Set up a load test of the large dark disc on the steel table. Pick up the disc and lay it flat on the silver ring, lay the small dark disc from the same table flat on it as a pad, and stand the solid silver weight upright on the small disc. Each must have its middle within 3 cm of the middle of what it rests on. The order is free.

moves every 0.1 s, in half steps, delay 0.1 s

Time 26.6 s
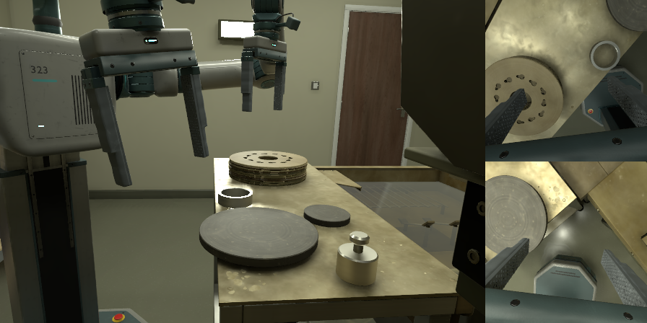C513 R477528356517598508433518428115e389485319 L515513460500600500437500422128e519483536

R499530537520514467494
R497532537520514467500
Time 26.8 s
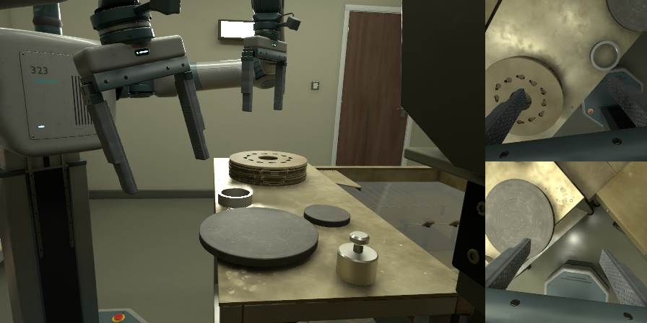C513 R477531358526596512432527431110e385489316 L515513460500600500437500422128e519483536

R497534537519514465494
R497534537521516464500 L498498501
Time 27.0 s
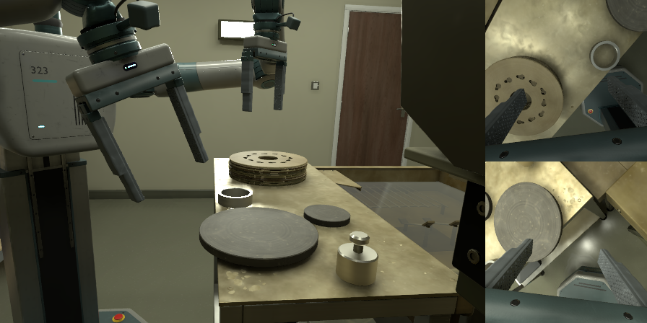C513 R477534362536592516433537436104e380494314 L515513460500600500437500422128e519483536

R497536537521516464495
R499536537520516462500
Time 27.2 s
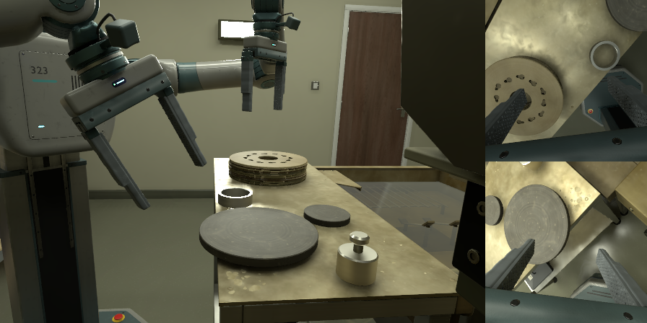C513 R477537365546587519434548441098e374500312 L515513460500600500437500422128e519483536

R499536537520516462494
R498536535522516462500
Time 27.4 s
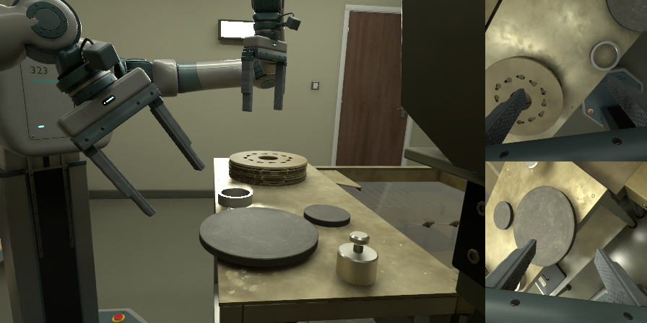C513 R477540368556580521437558448093e369507311 L515513460500600500437500422128e519483536

R498534533522516462494
R497534531521516460500
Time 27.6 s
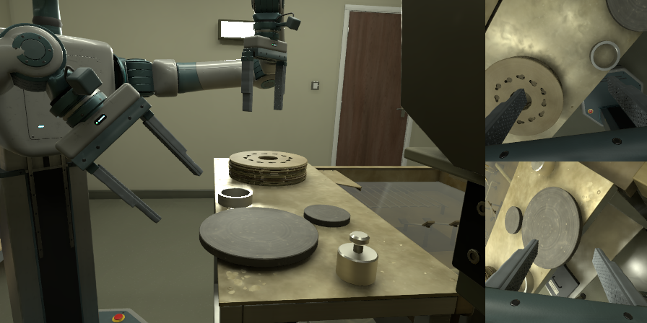C513 R478543371566572523442568455087e363514311 L515513460500600500437500422128e519483536

R497536531521516460495
R496536529520516462500
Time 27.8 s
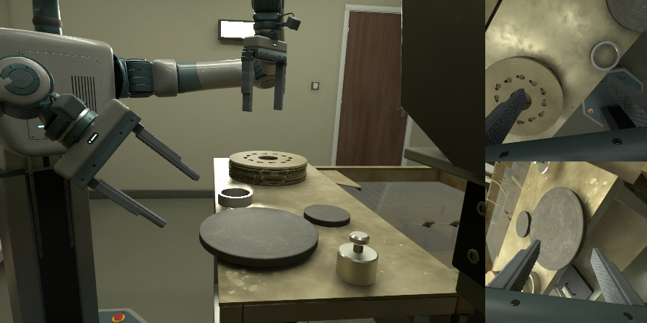C513 R478546374574562524448577462081e358523312 L515513460500600500437500422128e519483536

R495536526520516462495
R496534523518514463500
